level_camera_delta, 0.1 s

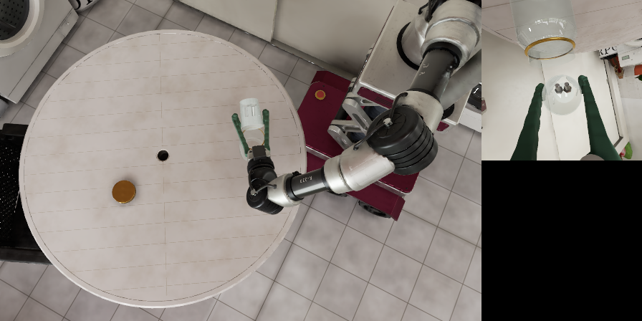R 22 1021 397, -13 34 93, -99 0 -14, 69. Camera 1931, -1 97 26, 100 1 0

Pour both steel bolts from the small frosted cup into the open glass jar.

R502503498514500502483
